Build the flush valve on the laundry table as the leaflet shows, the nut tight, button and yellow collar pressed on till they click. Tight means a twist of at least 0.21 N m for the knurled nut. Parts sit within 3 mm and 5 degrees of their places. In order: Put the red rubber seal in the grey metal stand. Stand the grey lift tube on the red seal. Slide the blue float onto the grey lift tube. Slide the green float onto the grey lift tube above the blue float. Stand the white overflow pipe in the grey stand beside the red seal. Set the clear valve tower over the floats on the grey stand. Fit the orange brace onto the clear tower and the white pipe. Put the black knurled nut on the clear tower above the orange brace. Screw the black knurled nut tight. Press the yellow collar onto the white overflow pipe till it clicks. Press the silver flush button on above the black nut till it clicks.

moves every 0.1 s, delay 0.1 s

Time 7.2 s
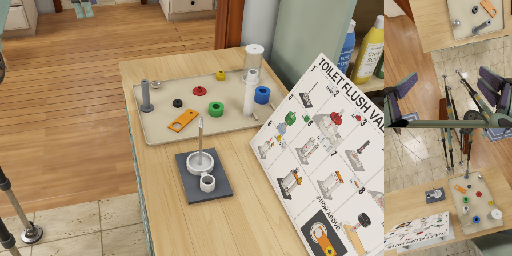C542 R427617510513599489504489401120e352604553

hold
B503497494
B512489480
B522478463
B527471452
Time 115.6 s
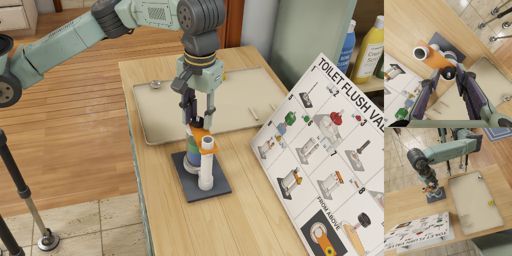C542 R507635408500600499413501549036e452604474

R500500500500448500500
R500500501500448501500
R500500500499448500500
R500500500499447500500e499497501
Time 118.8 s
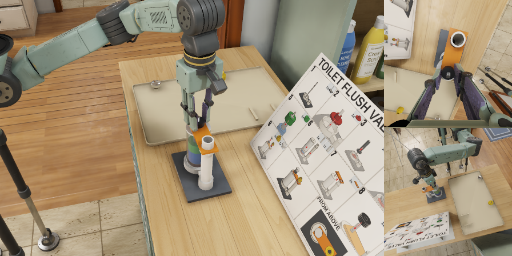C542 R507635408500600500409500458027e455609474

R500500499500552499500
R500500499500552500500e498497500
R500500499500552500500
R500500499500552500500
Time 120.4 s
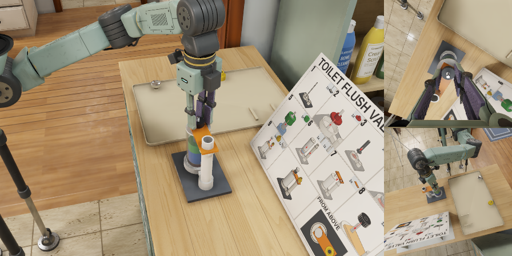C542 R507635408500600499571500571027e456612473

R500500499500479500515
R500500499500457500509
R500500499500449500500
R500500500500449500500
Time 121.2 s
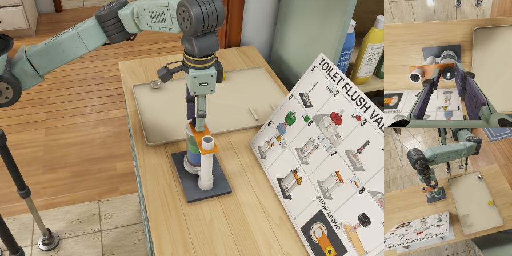C542 R507635408501600500471500596036e454608474

R500500500500448501500
R500499501500448501500
R500500500499449500500
R501500501500449500500
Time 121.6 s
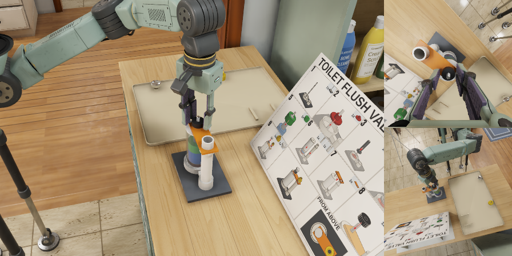C542 R507635408500600500412500548036e453605474

R500500500500448500500
R500500500500449500500
R500500501500449500500
R500500501499448500500
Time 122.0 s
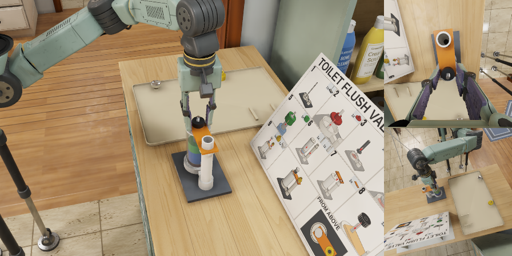C542 R507635408501600500404500474036e451601474

R499500500499449500500e499496500
R500499500500448501500e500500499
R500500499500449501500
R500500500500449500500e501502500
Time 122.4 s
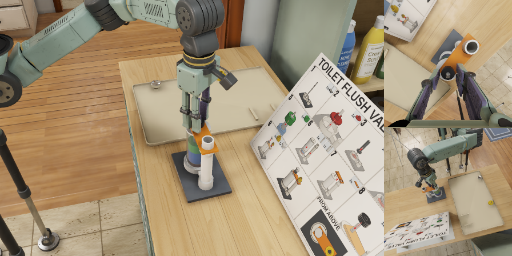C542 R507635408500600499450500413036e450599474

R500500500500448500500
R500501500499449500500e500499501
R499499500500449500500e501502501
R500500500500449501500
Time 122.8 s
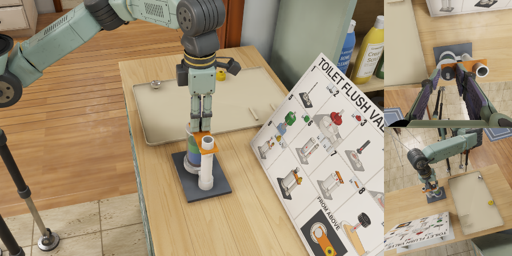C542 R507635408501600499525499403036e449599474

R501500500500449501500e498497499
R500500500500449500500e500501501
R499500499500448500500
R500500500500455500485
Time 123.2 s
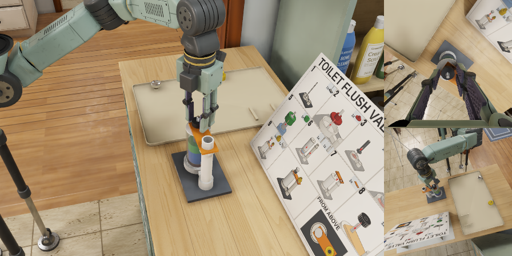C542 R507635408501600500585499448036e450599474

R500499500500491500500
R500500500500531500500
R500501500500549500500
R500501500500551500500
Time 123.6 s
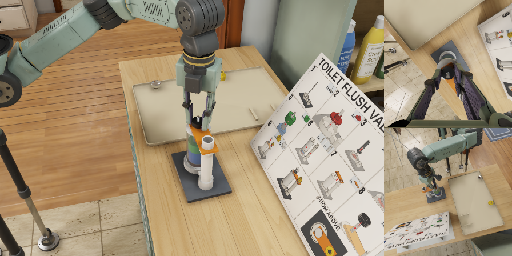C542 R506635408501600500592499461028e449598474

R500501500500551500500
R500501500500552500500
R500501500500553500500
R501501500500552500500
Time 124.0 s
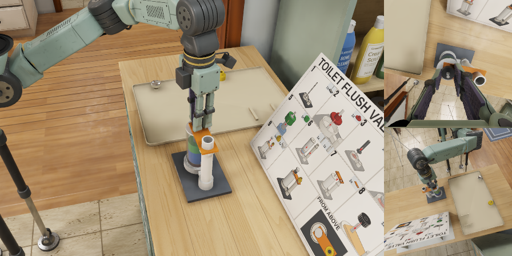C542 R506635408500600500539499408027e451602474

R501501500500551499500
R501501500500551499500
R501501499500551500500e505511499
R501501499500551500500
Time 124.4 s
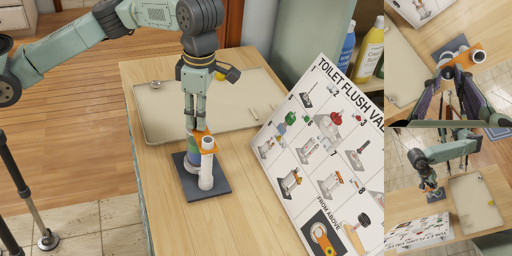C542 R506635408501600500463500407027e453606474

R501501499500551500500
R501501499500552499500
R500501499500552499500e499499501
R500501499500551499500
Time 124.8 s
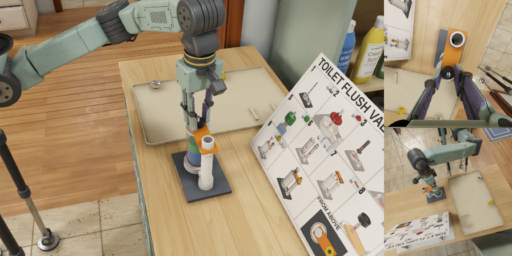C542 R507635408500600500408500460027e455609474

R500501499500551500500
R500501499500551500500
R500501499500551500500e499497500
R500501499500552500500e497493501
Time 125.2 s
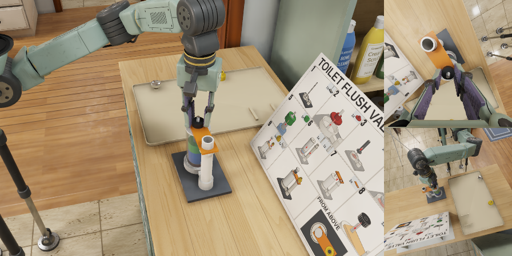C542 R507635408500600500406500535027e455610473

R500501499500553499500
R500501499500552499500
R500501499500551500500
R500501499500552500500e498497501
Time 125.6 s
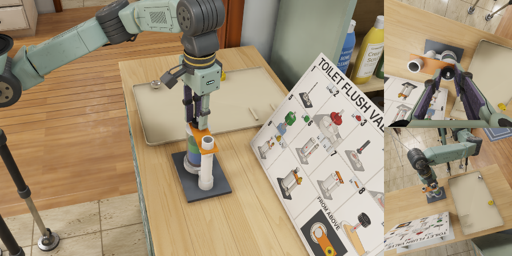C542 R507635408501600500458500591027e455609474

R499501499500553500500
R499501499500551500500
R499501499500552500500
R499501499500548500500
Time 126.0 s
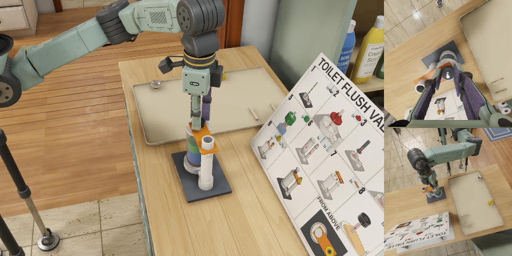C542 R507635408500600500533500594027e455609473

R500501499500531500500
R500501499500511500500
hold
hold
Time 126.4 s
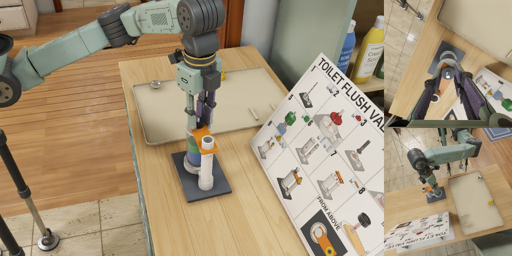C542 R507635408500600500572500570027e456611473

R500500500500500500500
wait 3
R500500499500477500515
R500501499500454500509
R500501499500446500500
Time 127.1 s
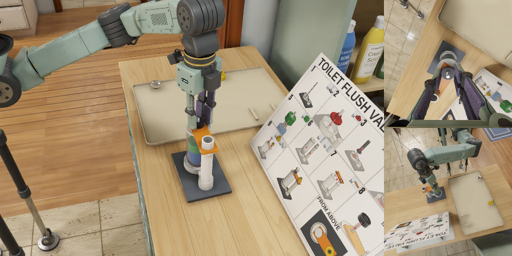C542 R507635408500600500562500578028e455611473

R500500500499447500500
R500499501499445500500
R500500501500445500500
R501500500500446501500
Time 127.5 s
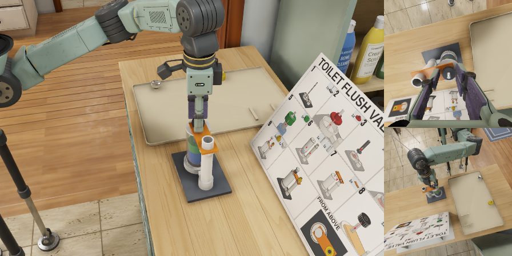C542 R507635408501600499487501599036e454608474

R500500500499447501500
R500500500500445500500
R500500500500445500500
R500500501500446500500
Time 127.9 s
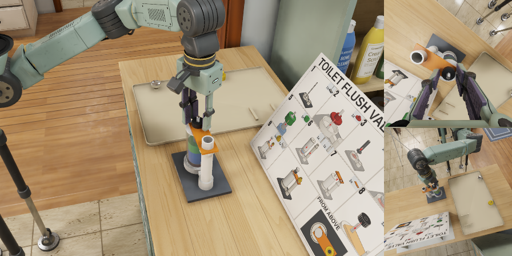C542 R507635408500600500419501558036e453605474

R500500501499446500500
R500500500499446500500
R500499500500447501500
R500500500500445501500e498495498
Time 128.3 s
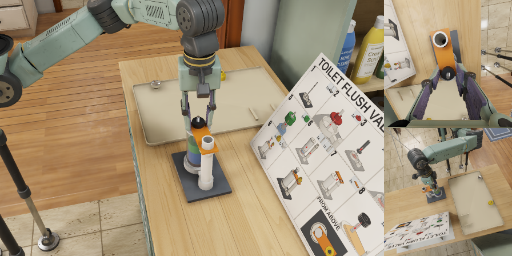C542 R507635408501600499402501481036e450601475

R500500500500446500500e499499501
R500500500500447500500
R500500500500446500500e500501501
R500500500499446500500
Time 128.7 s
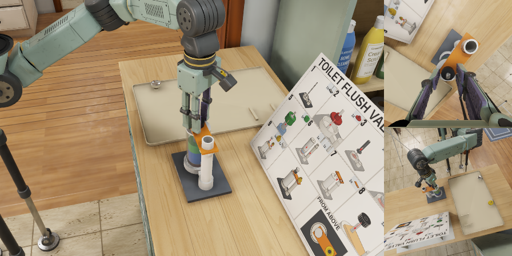C542 R507635408500600500447500415036e449599474

R500501500499447500500e499499501
R499499500500446501500e501503500
R499500500500446501500
R500500500500447500500e500500500
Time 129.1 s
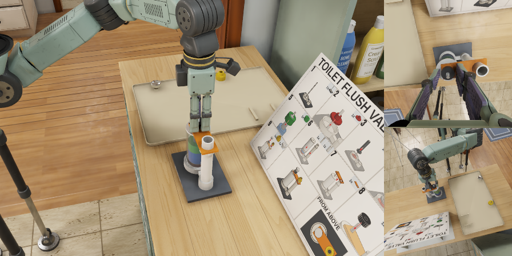C542 R506635408500600499525499403036e450599474

R500500500500446500500e501502500
R500500500500445501500
R500500500500454501485e501502500
R500500499500492500500
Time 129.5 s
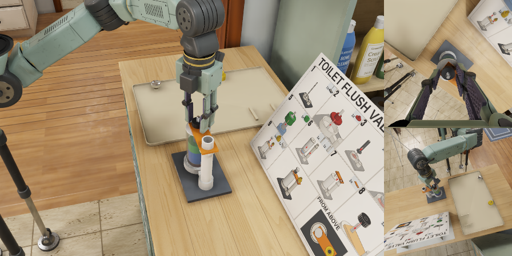C542 R507635408500600500588500452036e449599474

R500501500500531500500
R500500500500550499500
R501500500500554499500e506513501
R501500500500555499500
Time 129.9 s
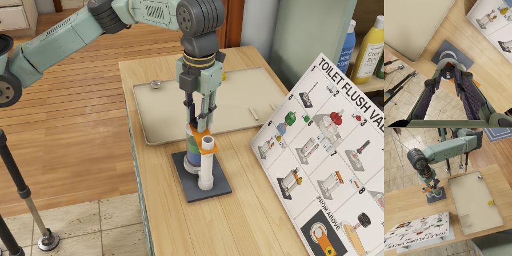C542 R506635408500600499574499432027e451602475

R501500500500554500500
R501500500500554500500
R501500499500554499500
R501500499500553499500
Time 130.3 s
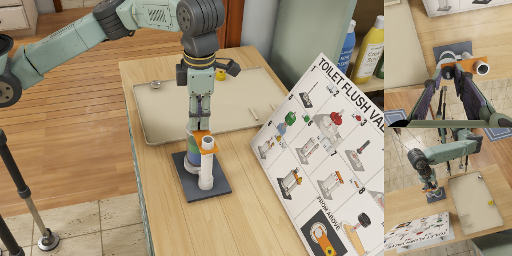C542 R506635408500600500500500400027e453607474

R501500499500554500500
R501500499500554500500
R501500499500553499500e501501500
R500500498499553499500e499497501
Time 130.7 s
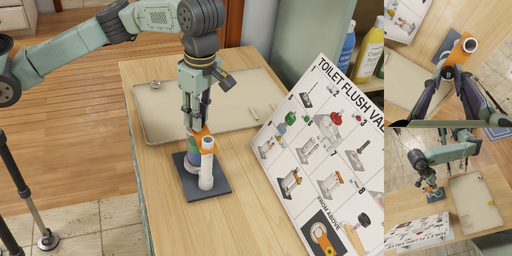C542 R507635409500600500428500430027e455609474

R500500498499554499500
R500500498500554499500
R500500498500555500500e500499499
R500500498500554500500e498496500
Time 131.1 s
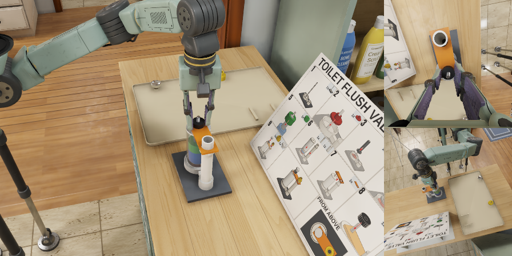C542 R507635409500600499400500502027e455610474

R499501498500553499500
R499501498500554499500
R499501498500554500500e500500500
R499501498500554500500e498496501
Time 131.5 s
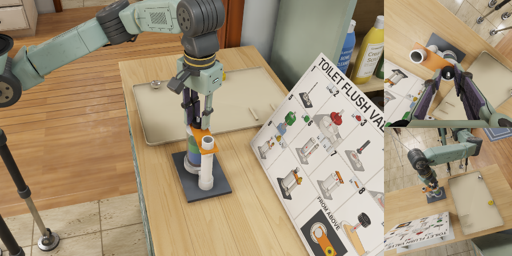C542 R507635408501600500425501566027e455610474

R499501499500551500500
R499501499500532500500
R499501499500512500500
hold
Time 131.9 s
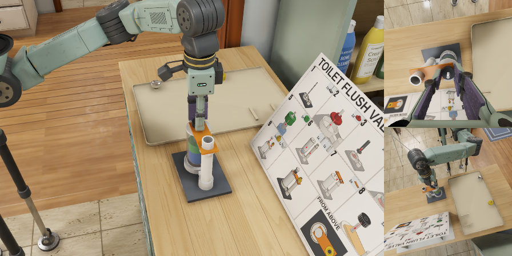C542 R507635408501600500493501600027e455609474

hold
R499501499500516501490
R499501499500533501500
R499501499500539500500
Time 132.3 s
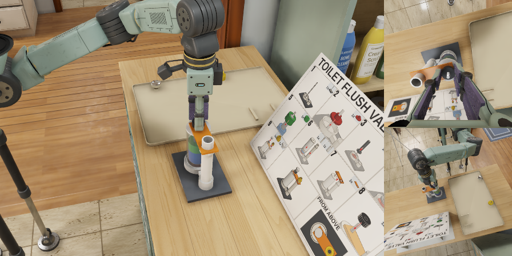C542 R507635408501600499504500600027e455610474

R499501499500537500500
R499501499500524500500
R499501499500509500500
hold
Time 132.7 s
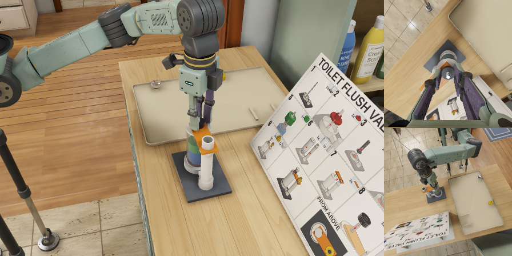C542 R507635408501600499551500586027e456611473

hold
R500500500
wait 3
R499500500500479500514
R499500499500459501509
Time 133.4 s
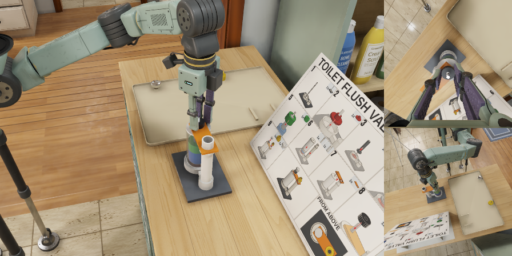C542 R507635408501600499550500587027e456611473

R499500499500451501500
R500500500500451500500
R500500501500452500500
R500499500499452500500
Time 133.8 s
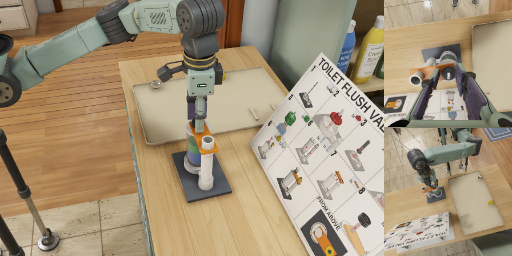C542 R507635408501600500479500598036e455609474

R501500500499452500500
R500500501500456500479
R500500501500487500500
R500501500500521500500
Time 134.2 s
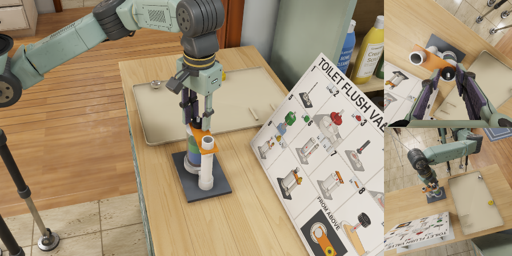C542 R507635408501600500425501567033e453606474

R500501500500536500500
R500502499500539500500
R500502499500540500500
R500502499500537500500
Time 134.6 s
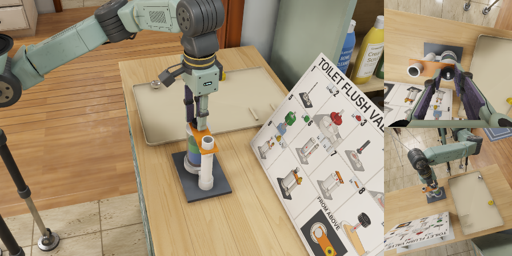C542 R507635408501600499467501595027e454608474

R500501499500524500500
hold
hold
R500501499500502500500
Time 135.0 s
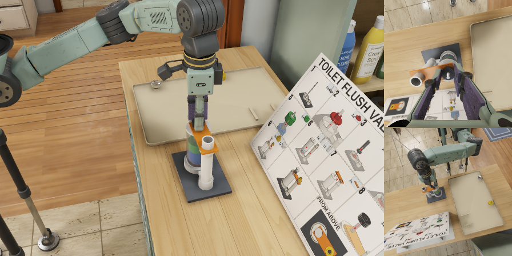C542 R507635408500600499494501600027e455609474

hold
R500501499500501500515
R500501499500501500512
hold
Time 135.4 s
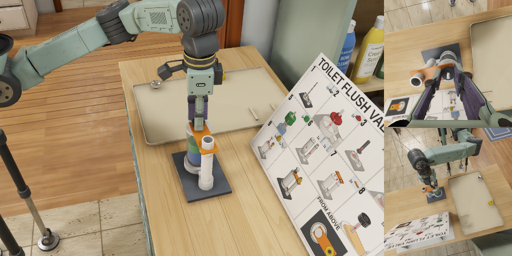C542 R507635408500600499494501600028e455609474

hold
hold
hold
R500499500
R500490500
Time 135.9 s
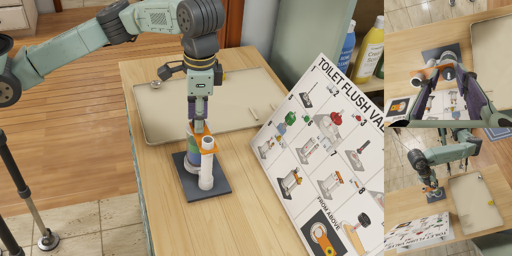C542 R507636408500600499495501600039e455609474

R500480501500499500511
R500474505500496501500
R501476511500490502500
R502487521499481504500
